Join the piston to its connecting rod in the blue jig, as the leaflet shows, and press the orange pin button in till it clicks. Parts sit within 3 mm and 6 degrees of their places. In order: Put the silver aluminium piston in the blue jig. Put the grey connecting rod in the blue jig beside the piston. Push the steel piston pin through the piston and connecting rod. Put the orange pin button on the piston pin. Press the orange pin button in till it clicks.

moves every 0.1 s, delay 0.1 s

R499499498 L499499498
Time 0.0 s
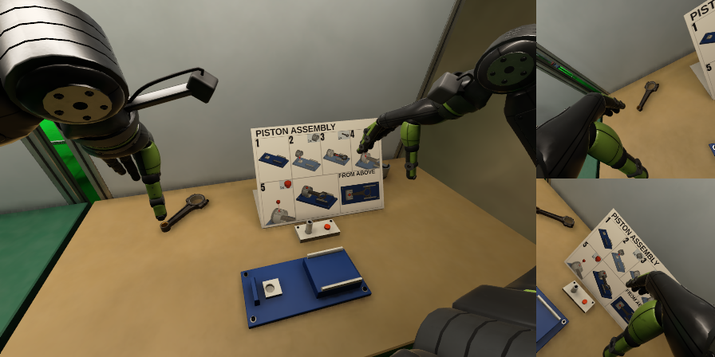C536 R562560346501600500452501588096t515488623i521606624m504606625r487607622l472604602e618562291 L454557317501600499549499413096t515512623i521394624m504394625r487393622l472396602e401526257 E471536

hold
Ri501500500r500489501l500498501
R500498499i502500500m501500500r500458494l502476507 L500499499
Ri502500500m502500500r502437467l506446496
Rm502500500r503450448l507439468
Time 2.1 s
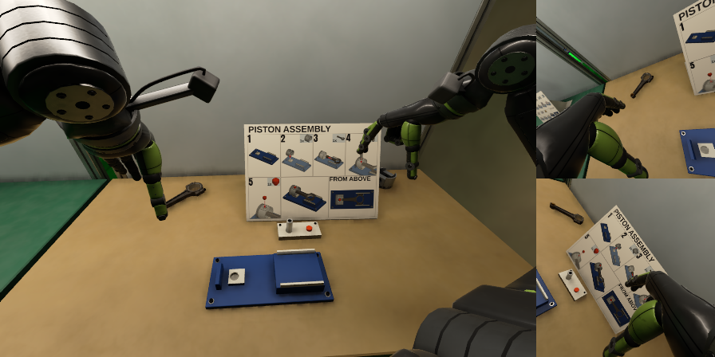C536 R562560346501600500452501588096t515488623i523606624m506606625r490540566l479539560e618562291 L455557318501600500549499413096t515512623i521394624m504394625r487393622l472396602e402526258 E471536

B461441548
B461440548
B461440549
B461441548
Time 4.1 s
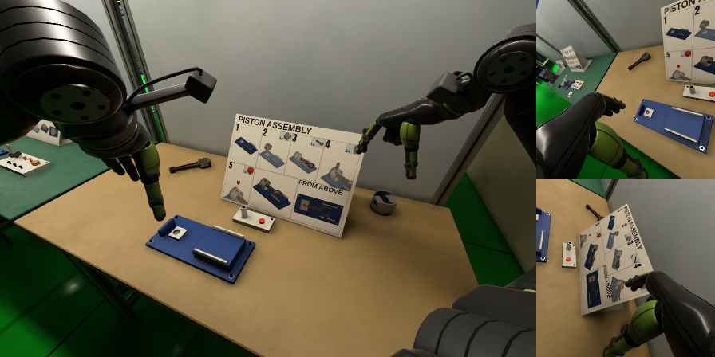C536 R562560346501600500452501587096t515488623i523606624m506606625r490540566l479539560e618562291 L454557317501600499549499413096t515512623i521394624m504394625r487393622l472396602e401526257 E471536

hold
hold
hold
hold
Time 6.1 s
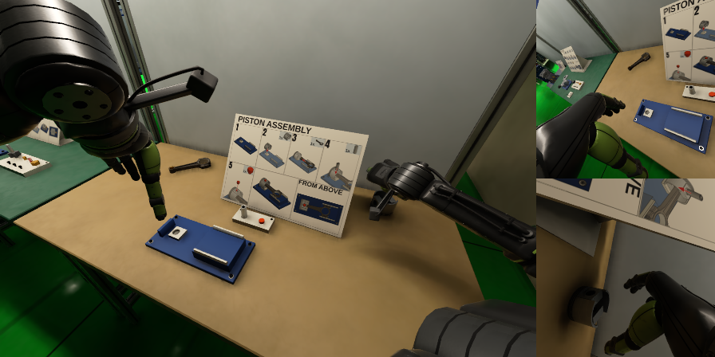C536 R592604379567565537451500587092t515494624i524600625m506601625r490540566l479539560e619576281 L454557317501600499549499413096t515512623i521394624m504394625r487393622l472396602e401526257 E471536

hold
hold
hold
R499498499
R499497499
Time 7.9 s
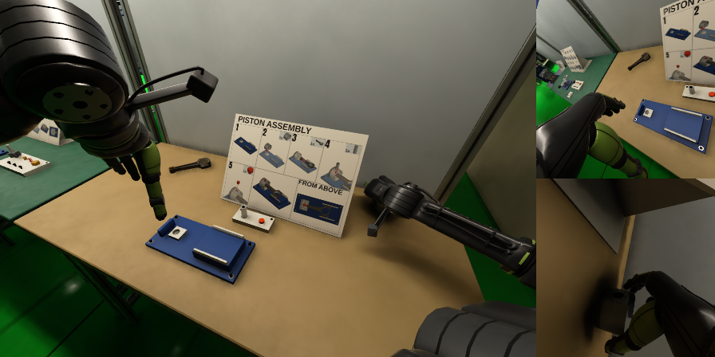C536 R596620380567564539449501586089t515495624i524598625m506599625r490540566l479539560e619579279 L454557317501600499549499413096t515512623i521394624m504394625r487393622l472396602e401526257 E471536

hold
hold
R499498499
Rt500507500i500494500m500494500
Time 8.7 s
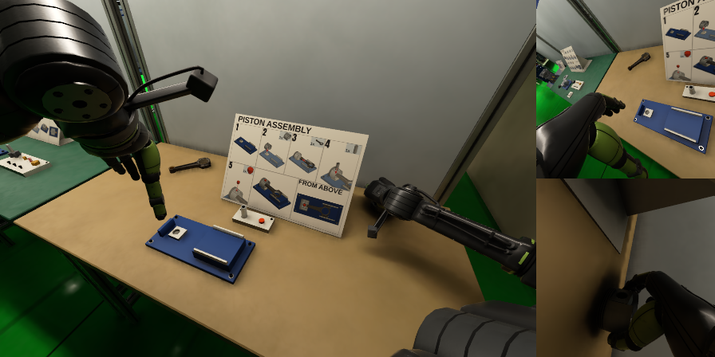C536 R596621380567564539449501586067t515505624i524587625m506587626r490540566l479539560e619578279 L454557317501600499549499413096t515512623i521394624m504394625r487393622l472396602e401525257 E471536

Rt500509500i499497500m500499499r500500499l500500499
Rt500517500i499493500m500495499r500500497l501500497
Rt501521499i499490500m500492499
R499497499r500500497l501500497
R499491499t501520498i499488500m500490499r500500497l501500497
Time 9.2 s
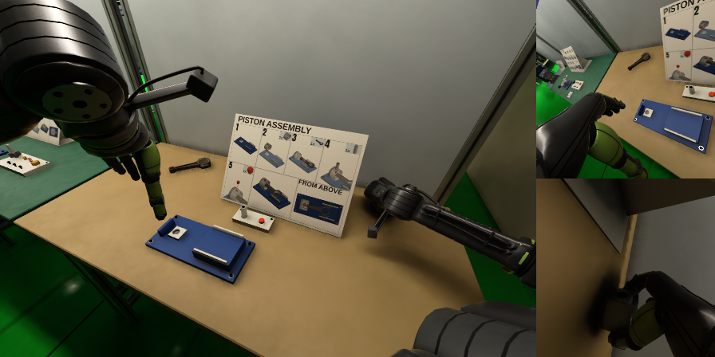C536 R596621380567564539449501586066t515507624i524588625m506587625r490540563l479539557e619578279 L454557317500600499549499413096t515512623i521394624m504394625r487393622l472396602e401526257 E471536

R499483498
R498475492499500502500r500500497l500500498
R495470483497501506500l500500498e499513489
R489469467494503513500i499489500r500501497l500500498
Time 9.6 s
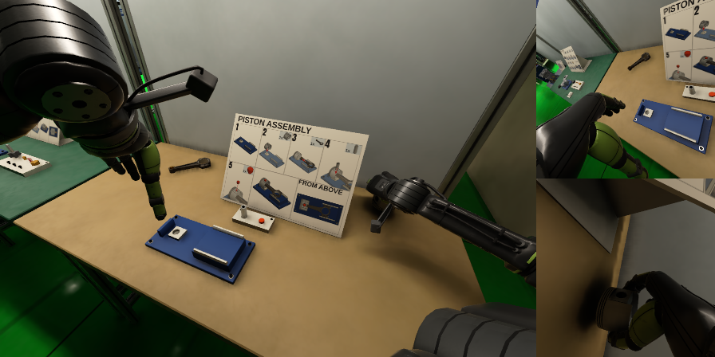C536 R595612377564567537449501586066t516507624i524588625m506587625r491540559l479539554e620580276 L454557317501600499549499413096t515512623i521394624m504394625r487393622l472396602e401526257 E471536

R484471453491504519500
R481474448489505522500m500491499r499501498l500501498
R478477449487505524500
R475480454486504527500
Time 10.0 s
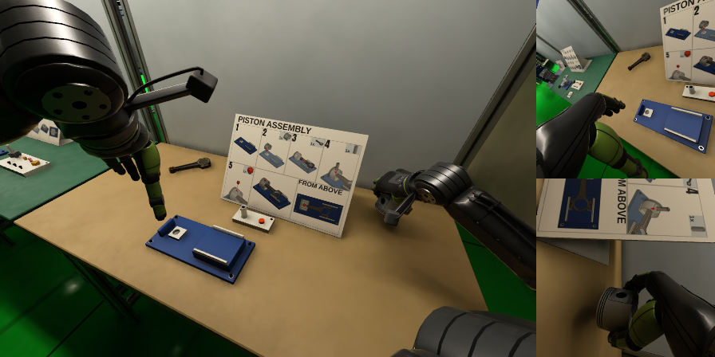C536 R587602357541588522456499590066t516507624i524588625m507587625r490541557l479540552e619588269 L454557317501600499549499413096t515512623i521394624m504394625r487393622l472396602e401526257 E471536

R471483459485504530500r500502499l500501499
R465487466484503532500e496509501
R459491473484503534500e496508502
R453495483484502535500
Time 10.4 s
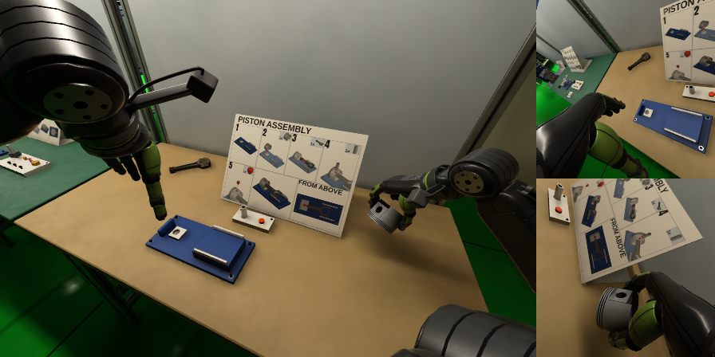C536 R571598341498600500461499592066t515507624i524588625m506587625r490543556l478541551e616593268 L454557317500600499549499413096t515512623i521394624m504394625r487393622l472396602e401526257 E471536

R446499492485500535500
R441502501487499533500
R439503507489498530500
R437502510491498527500
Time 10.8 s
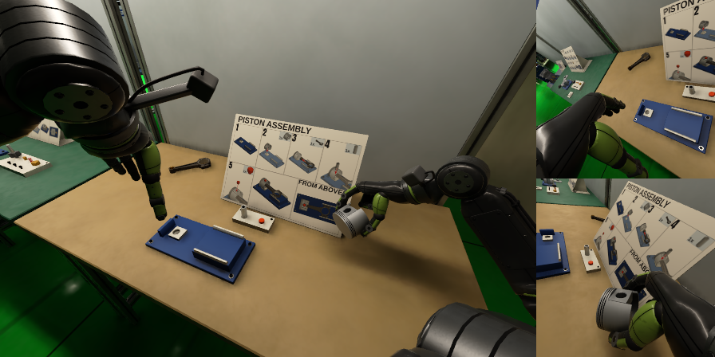C536 R545599340453586481459498591066t515507624i524588625m506587625r490543556l478541551e613597273 L454557317500600499549499413096t515512623i521394624m504394625r487393622l472396602e401526257 E471536

R437501511493498525500
R439499510495498521500
R443498510496498518500
R449497508497498516500
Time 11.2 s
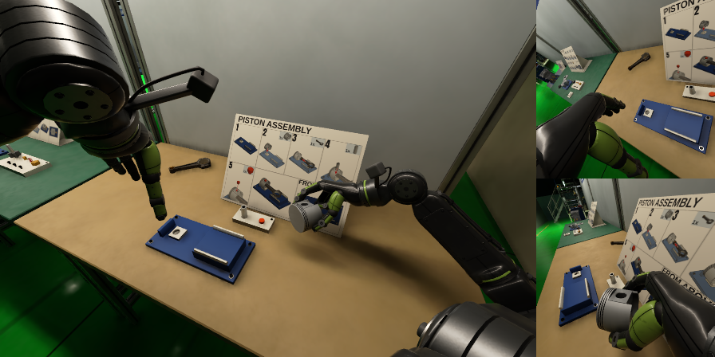C536 R519598344431566472457493590066t514507624i524588625m506587625r490543556l478541551e609598283 L454557317500600499549499413096t515512623i521394624m504394625r487393622l472396602e401526257 E471536

R453496507498498514500
R456495505499499512500t503520499m499491499l500501500
R457494504499499511500
R454493503499498510500e469520522
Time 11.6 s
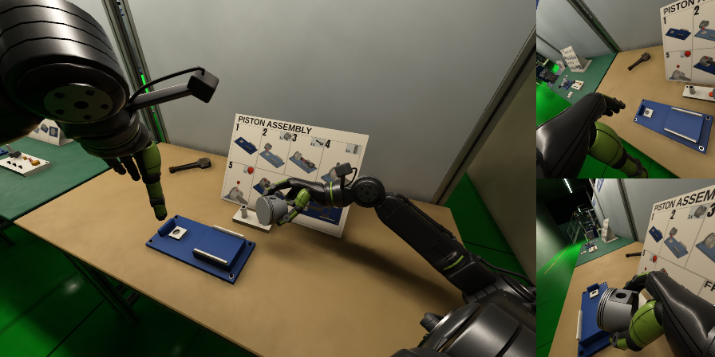C536 R499597346421553468455487589066t514507624i524588625m506587625r490543556l478542551e601602293 L455557317500600499549499413096t515512623i521394624m504394625r487393622l472396602e401525257 E471536

R451492503499498510500
R457493502499499509500
R467494501499499507500
R482496500
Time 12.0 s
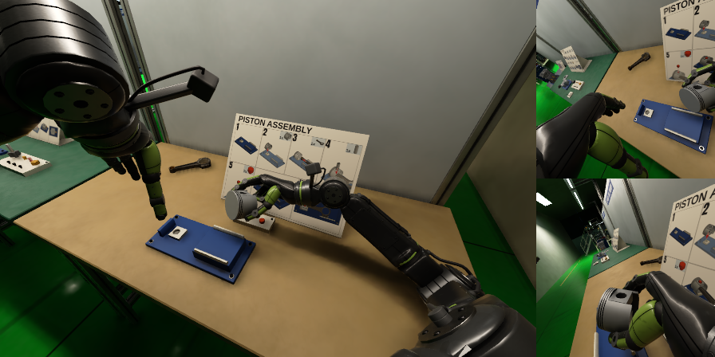C536 R482594347417542464454483587066t515506624i523588625m505587625r490543556l478542551e588610300 L455557317501600499549499413096t515512623i521394624m504394625r487393622l472396602e402525257 E471536

hold
R500498499
hold
hold
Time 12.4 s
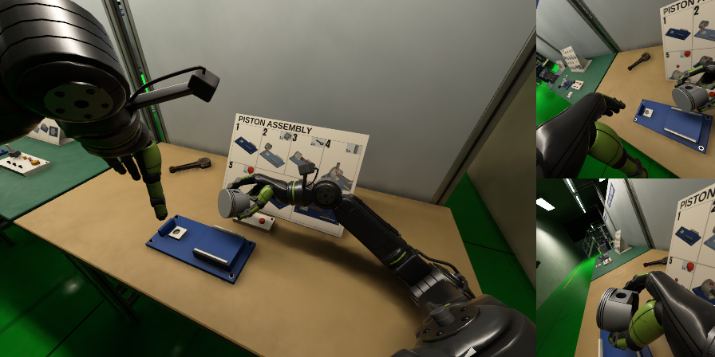C536 R480593347416541464455483587066t515506624i523588625m505587625r490543556l478542551e586610301 L455557317500600499549499413096t515512623i521394624m504394625r487393622l472396602e402525257 E471536

hold
R500499498
R500500498
hold
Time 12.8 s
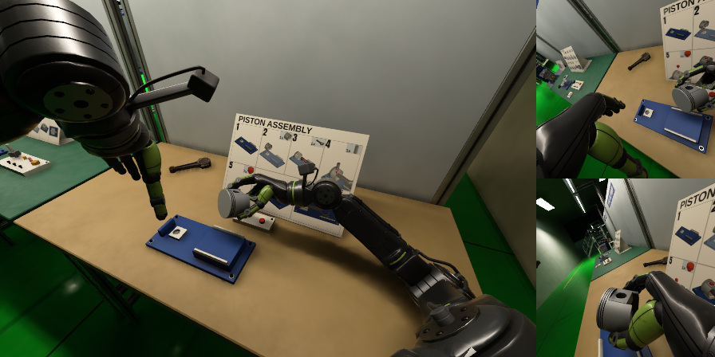C536 R480594347416541465455483587066t515506624i523588625m505587625r490543556l478542551e586611301 L455557317501600499549499413096t515512623i521394624m504394625r487393622l472396602e402525257 E471536

hold
hold
B500501498
B501505493
B502511486
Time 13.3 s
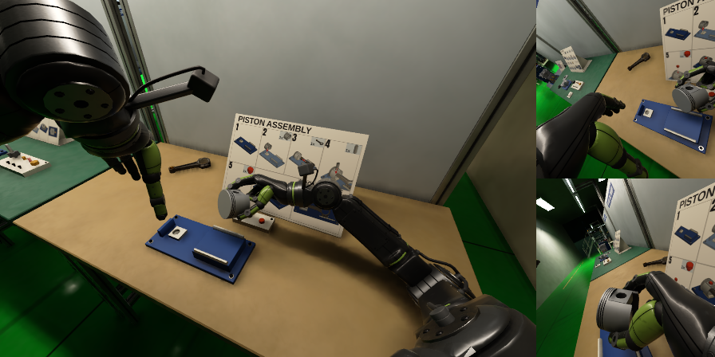C536 R480594347416541465455483587066t515506624i523588625m505587625r490543556l478542551e586611301 L455557317500600499549499413096t515512623i521394624m504394625r487393622l472396602e401525257 E471536

B503517478
Rt504521499 B504522470
B505527462
B506532455
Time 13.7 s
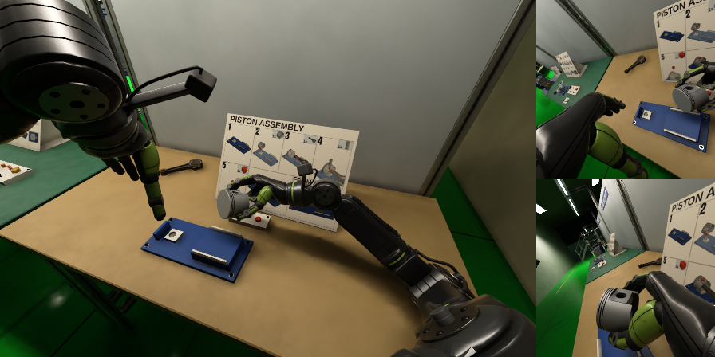C536 R480594347416541465454483587066t516507624i523588625m505587625r490543556l478542551e586611301 L454557317501600499549499413096t515512623i521394624m504394625r487393622l472396602e401525256 E471536

B507537449
B508541443
B509545438
Rt501521498 B511549432
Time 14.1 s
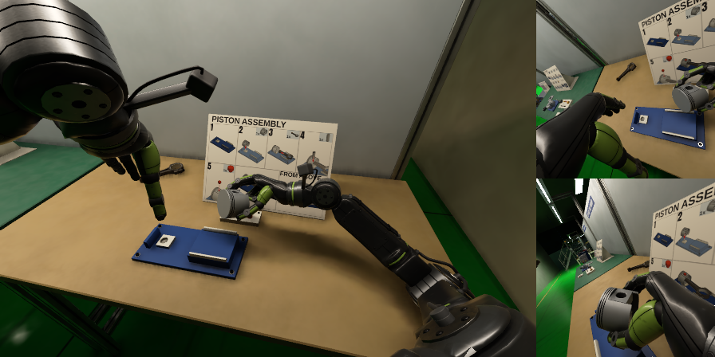C536 R480594347416541465455483587066t516507625i523588625m505587625r490543556l478542551e586611301 L454557317500600499549499413096t515512623i521394624m504394625r487393622l472396602e401525257 E471536

B512552428
B512554424
B512556421
B513558419
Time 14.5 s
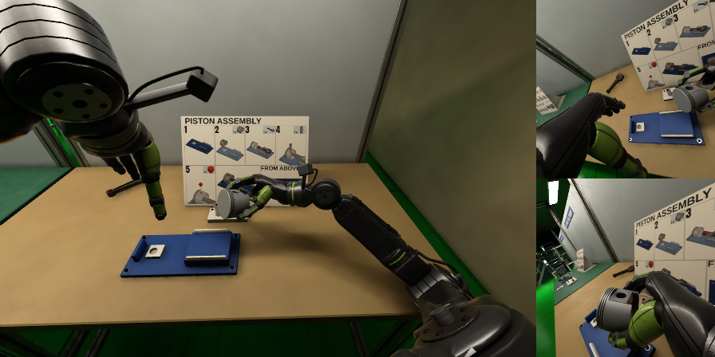C536 R480594347416541465455483587066t515507624i523588625m505587625r490543556l478542551e586611301 L454557317501600499549499413096t515512623i521394624m504394625r487393622l472396602e401525257 E471536

B514560417
B514561416
B514561415
B514560416
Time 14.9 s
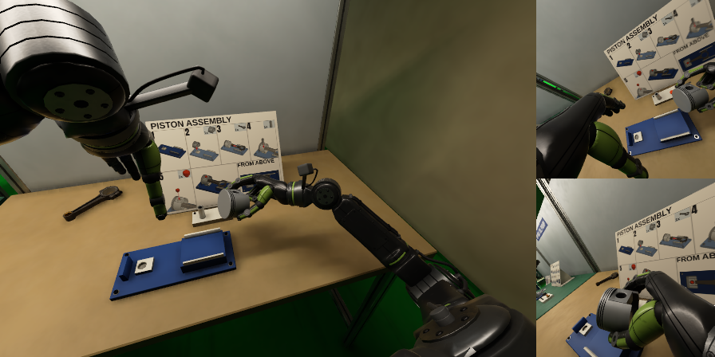C536 R480594348416541465455483587066t515507624i523588625m505587625r490543556l478542551e586611301 L455557317501600499549499413096t515512623i521394624m504394625r487393622l472396602e401525257 E471536

B514559417
B513558419
B512556422
B512553426
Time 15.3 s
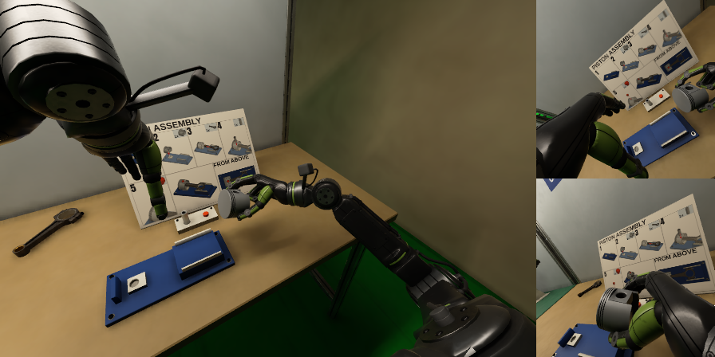C536 R480594348416541465455483587066t515507624i523588625m505587625r490543556l478542551e586611301 L455557318501600499549499413096t515512623i521394624m504394625r487393622l472396602e402525257 E471536

B511550430
B510548434
B509544440
B508539446
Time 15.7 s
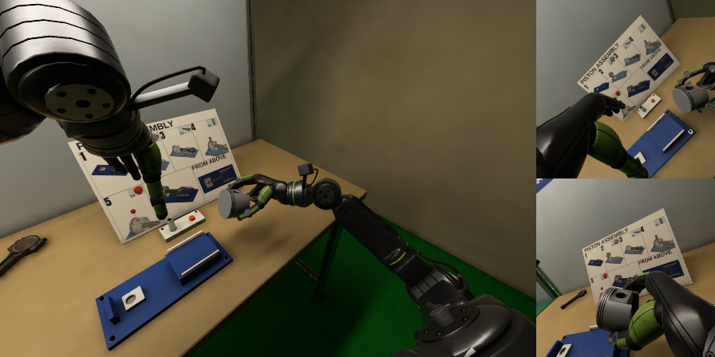C536 R480594348416541465455483587066t515507624i523588625m505587625r490543556l478542551e587611301 L455557318501600499549499413096t515512623i521394624m504394625r487393622l472396602e402525257 E471536

B507535451
B506530458
B505525465
B503520473
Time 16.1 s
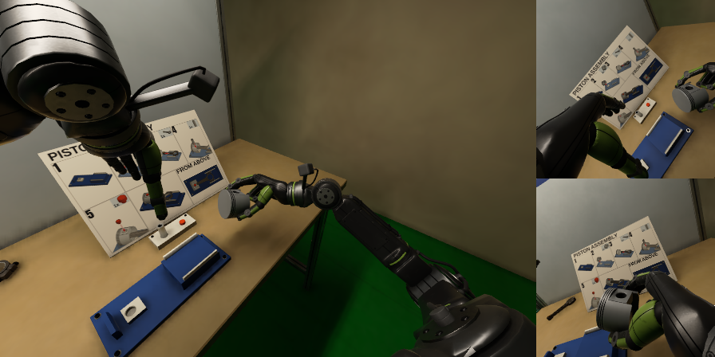C536 R480594347416541465455483587066t515507624i523588625m505587625r490543556l478542551e587611301 L455557317501600499549499413096t515512623i521394624m504394625r487393622l472396602e402525257 E471536

B502514480
B501508488
hold
hold
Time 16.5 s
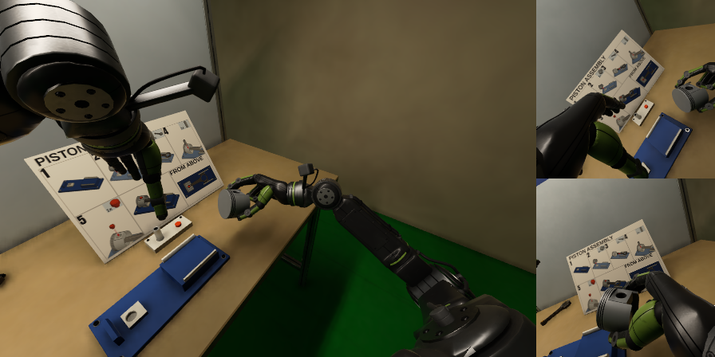C536 R480594347416541465455483587066t515507624i523588625m505587625r490543556l478542551e587611301 L455557317501600499549499413096t515512623i521394624m504394625r487393622l472396602e402525257 E471536

hold
hold
hold
hold
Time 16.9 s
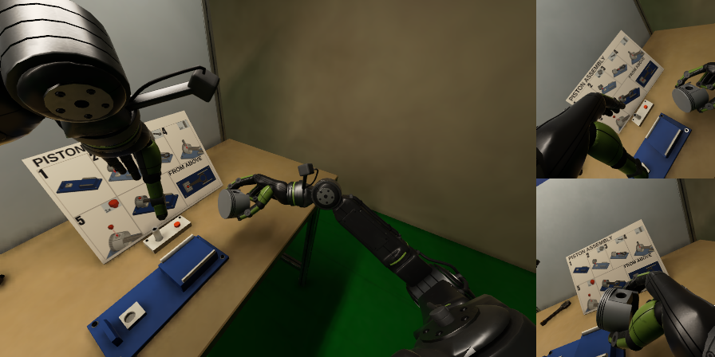C536 R480594347416541465455483587066t515507624i523588625m505587625r490543556l478542551e586611301 L455557317500600499549499413096t515512623i521394624m504394625r487393622l472396602e401525257 E471536

E510501
E534504
E567508
E599512
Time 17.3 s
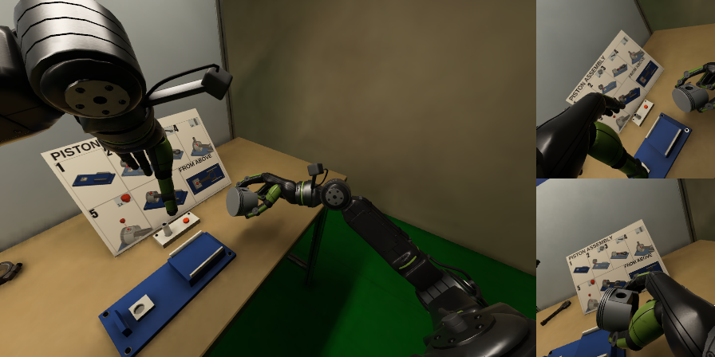C537 R494593349413541474465483592066t515507624i523588625m505587625r490543556l478542551e594610291 L466557322500600499539499408096t515512623i521394624m504394625r487393622l472396602e406525268 E478537

E621514
E628515
E617513
E590510
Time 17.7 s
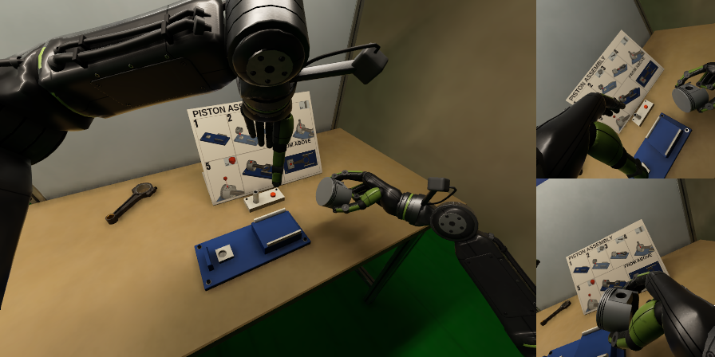C540 R556592337411541521515483597066t515507624i523588625m505587625r490543556l478542551e614609236 L518555327500600499488499401096t515512623i521394624m504394625r487393622l472396602e439524310 E508540

E554506
hold
hold
hold
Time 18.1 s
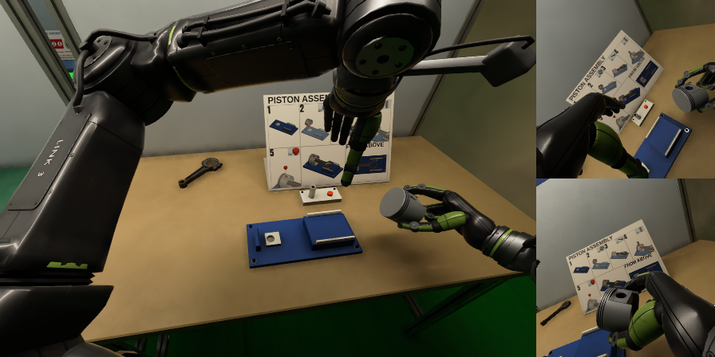C541 R575592325417541537533483593066t515507624i523588625m505587625r490543556l478542551e614608215 L536555323500600499470499405096t515512623i521394624m504394625r487393622l472396602e455523321 E518541

hold
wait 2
R487499500503498498500
R474501502506496496500
R459502504508493495500
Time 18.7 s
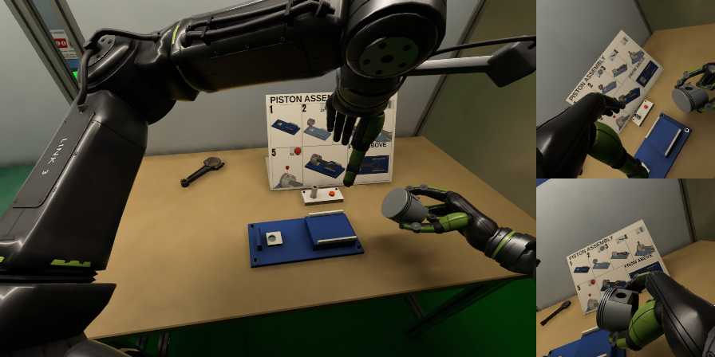C541 R572592325417542537531480593066t515507624i523588625m505587625r490543556l478542551e612610217 L536555323500600499469499405096t515512623i521394624m504394625r487393622l472396602e456523321 E518541

R450502506510492493500
R444501506511491492500
R442501506510491491500
R442503504507492491500
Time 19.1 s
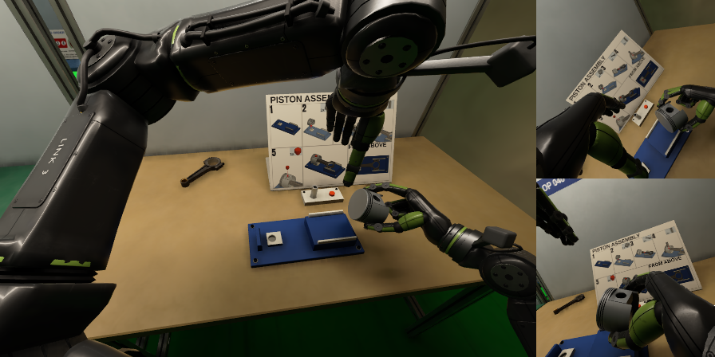C541 R551594327417546533516464592066t515507624i523588625m505587625r490543556l478542551e605616226 L536555323500600499469499405096t515512623i521394624m504394625r487393622l472396602e456523321 E518541

R442505503505493491500
R443508502504493490500e471513526
R443511500502494490500e468513525
R447517499500495490500
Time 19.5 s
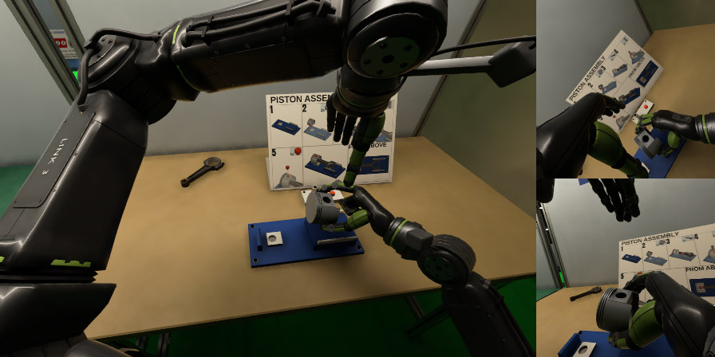C541 R526597328421555527500456590066t515507624i523588625m505587625r490543556l478542551e593622237 L536555323500600499469499405096t515512623i521394624m504394625r487393622l472396602e456523321 E518541

R453521497499497491500
R464520497498498493500
R475515497498498495500
R488508497499499497500
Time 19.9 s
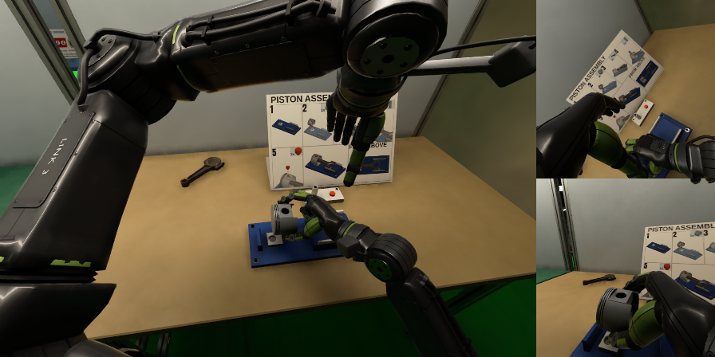C541 R508606327427565522490458590066t515507624i523588625m505587625r490543556l478542551e583625241 L536555323500600499469499405096t515512623i521394624m504394625r487393622l472396602e456523320 E518541

hold
hold
hold
hold
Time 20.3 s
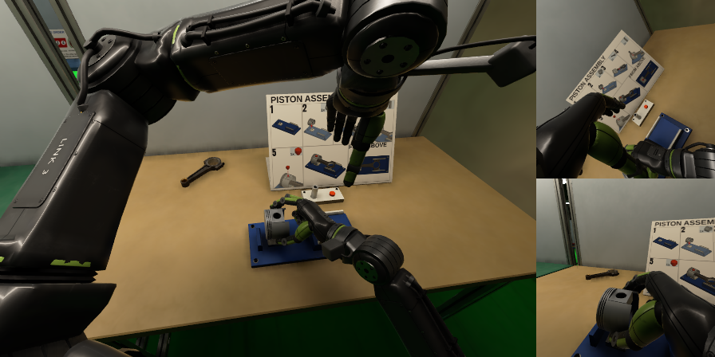C541 R507608327428566522489459590066t515507624i523588625m505587625r490543556l478542551e582625241 L536555323500600499469499405096t515512623i521394624m504394625r487393622l472396602e456523320 E518541

hold
hold
R501498499
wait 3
R498499498
R497500497
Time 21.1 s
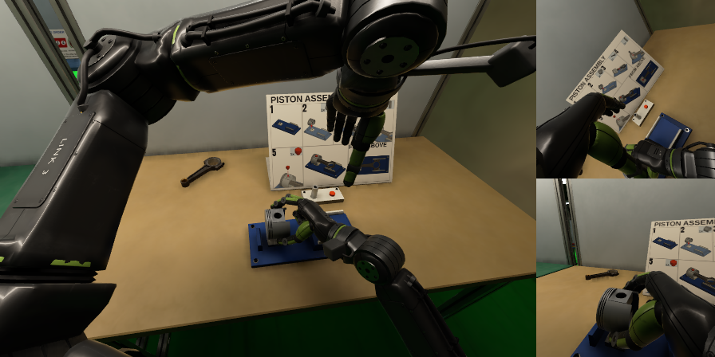C541 R507608327428566522489459590066t515507624i523588625m505587625r490543556l478542551e583625241 L536555323500600499469499405096t515512623i521394624m504394625r487393622l472396602e456523320 E518541

R496501496
R495501496500499499500
R495501497
R497502498m501492500
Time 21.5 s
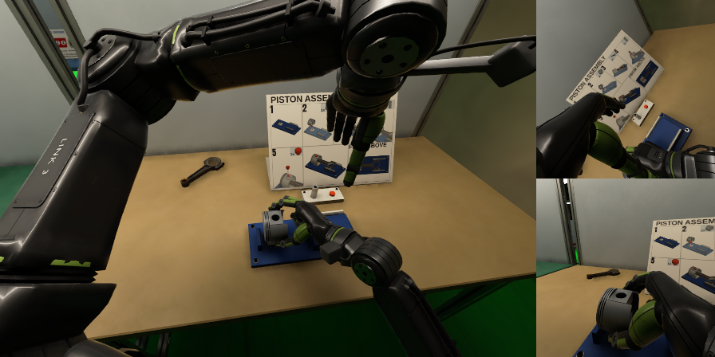C541 R505609326429567521488459590066t515507624i523588625m505587625r490543556l478542551e582626241 L536555323500600499469499405096t515512623i521394624m504394625r487393622l472396602e456523321 E518541

R498504498
R499504498
R499504499
R499504499
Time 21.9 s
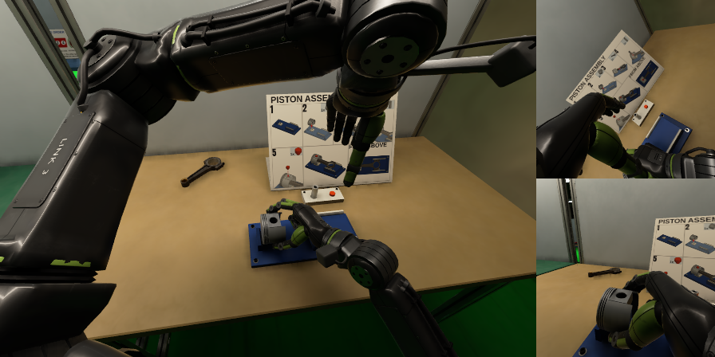C541 R504611325429567521488459590066t515507624i524588625m506587626r490543556l478542551e581626240 L536555323500600499469499405096t515512623i521394624m504394625r487393622l472396602e456523321 E518541

R499504499
R499504499
R500504499
R500503499
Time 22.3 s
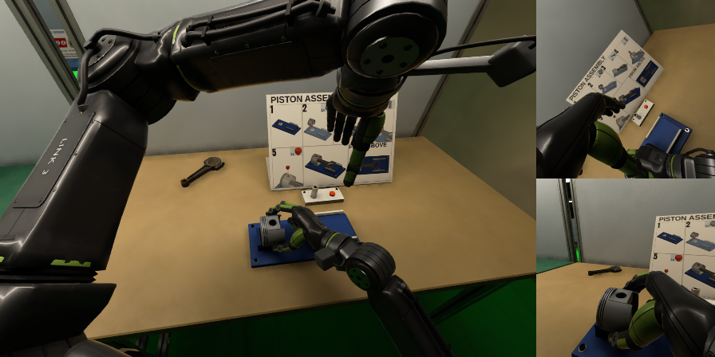C541 R504613325429567521488459590066t515507624i524588625m506587626r490543556l478542551e581627239 L536555323500600499469499405096t515512623i521394624m504394625r487393622l472396602e456523320 E518541

R500502499
hold
hold
hold
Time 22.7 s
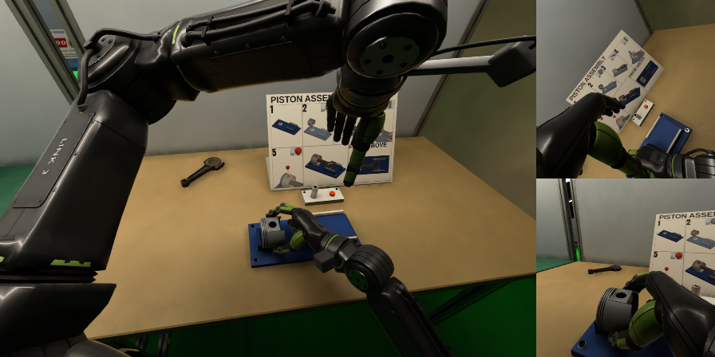C541 R504614325429567521488459590066t515507624i524588625m506587626r490543556l478542551e581627238 L536555323500600499469499405096t515512623i521394624m504394625r487393622l472396602e456523321 E518541

hold
Li501500500r500513502l500503502
Li502500500m501500500r501546492l502524507
Li502500500m502500500r502561468l506556494
Rt503520499 Lr502549450l507560465
Lr502521458l504537454
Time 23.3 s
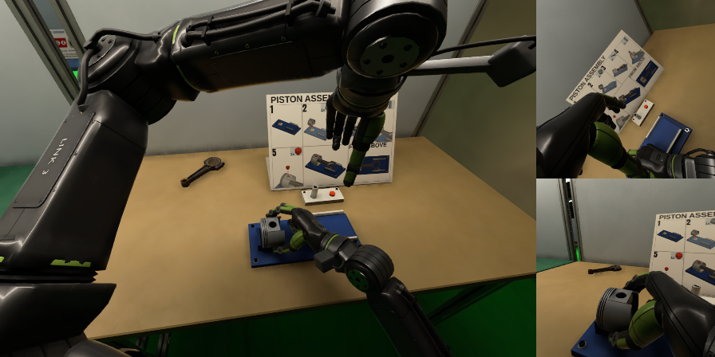C541 R504614325429567521488459590066t515507624i524588625m506587626r490543556l478542551e581627238 L536555323500600499469499405096t515512623i523395624m505394625r488450602l476440605e456523321 E518541

Ll501508467
Ll500499486
Rt503518499i499490500 Lt500498501i500503501m500502500r500499495l501499495
Rt501508500i499496500m500497500 L494501503500498500500t500488501i500515501m500512500e493497499
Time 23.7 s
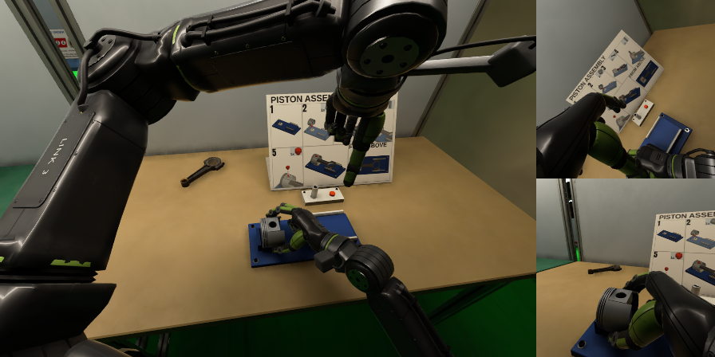C541 R504614325429567521488459590066t515507625i524588625m506587626r490543556l478542551e581627238 L536555323500600499469499405096t515512623i523395624m506394625r490461570l478461562e456523321 E518541

Rt500499500i500501500m500501500 L485504510500494500500t500489501e484494498
R499499499t500497500i500503500m500503500 L475507518500490500500t500487501i501511500m500512500e477497500
Rt500496500i500504500m500505500 L468510525500488500500t500488500i501510500m500512500e473504502
Rt500491500i500509500m500509500r500499502l500499501 L464512529500486500500t500488500i500511500m500512500
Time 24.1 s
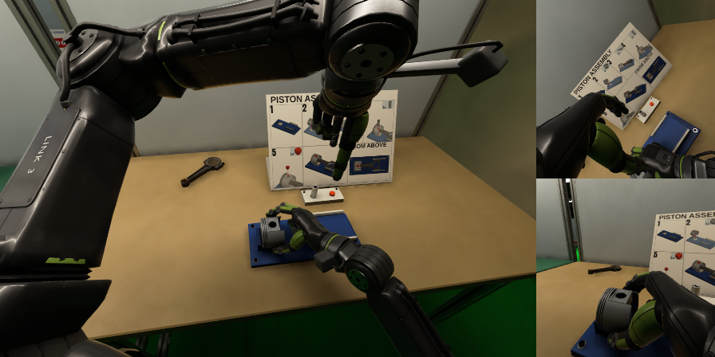C541 R504614325429567521488459590071t515504624i524590625m506589626r490543556l478542551e581627238 L529557329500600499479499402074t515498625i524410626m506408625r490460567l479461560e447523321 E518541

Ri500506500r500498506l501498505 L462514531500485500500t500489500i500510500m500512500
Rt500496500r500499505l500498504 L462515531500485500500t500495500i500501500m500502500r500500499l500500499
Rr500499503l501498504 L462515531500485500500t500501500i500501500m500501500
R503495497r500500502l501498503 L462515531501485500500t500497500i500502500m500503500
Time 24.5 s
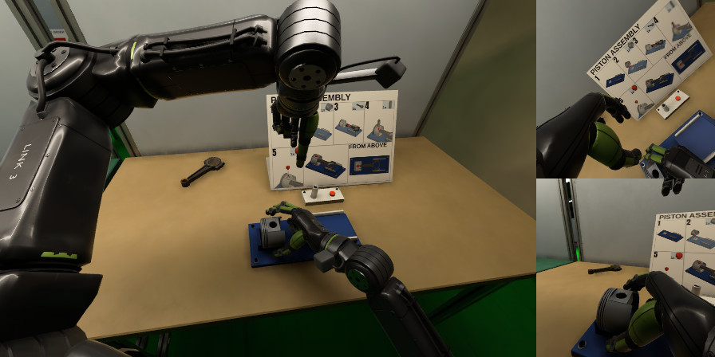C541 R504614325429567521488459590086t515496624i524597626m506597626r490541561l478540555e581627238 L513564342501600499501499400053t515487625i524420626m506419625r490460566l479461560e435528321 E518541

R508489496r500500502l501499503 L462516531501485500500t500493499i499506499m500505499r500500499e475512498
R514481495r500500502 L463518531500485501500t500499500i500502500m500501500r500499500e477511497
R518476493r500500502 L464518530500486500500t500499500m500501500r500500501e480512497
R528474491r500500502l500500501 L464519530501486500500r500500501e481513497
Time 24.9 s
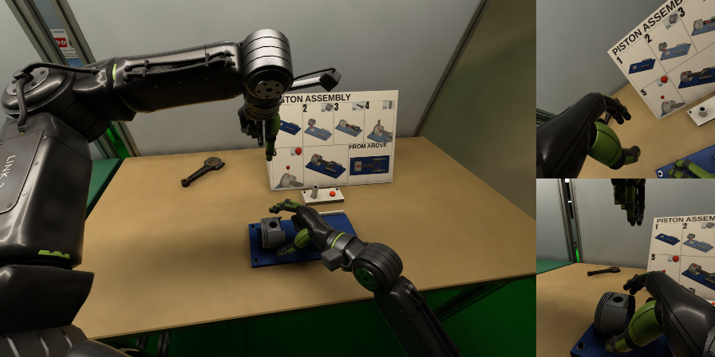C541 R508609324429567521488459590086t515496625i524597626m506597626r490541563l479538558e586625239 L496572356500600499523499403046t515484624i523423625m506422625r490460566l479461559e425534320 E518541

R538473488499501502500 L464520530501485500500
R549474486497503503500r500499501l500501501 L465521529500486500500
R557476485496504504500r500499501 L465521529500486500500
R562480485496506504500 L465522529500486501500
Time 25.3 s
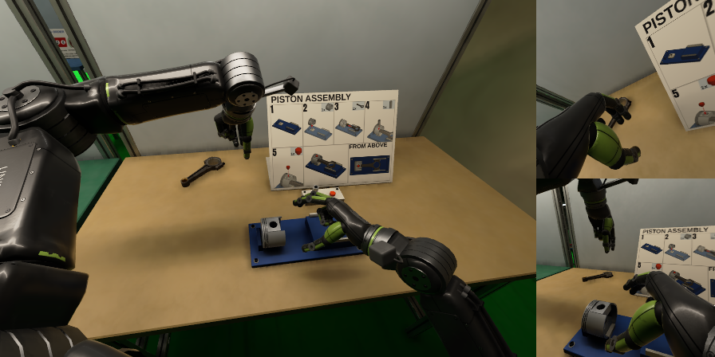C541 R526598319428565522492461592086t515496625i524597626m506597626r490541565l479539559e601617233 L480581370501600499543499410046t515484624i524423626m506422625r490460566l479461559e418540319 E518541

R563483485497507504500 L466523529501486501500e493510499
R564486486497509503500 L466524529501486500500e496509500
R564489488498511502500 L465524529501486500500
R564492487499514500500 L465525529500486500500
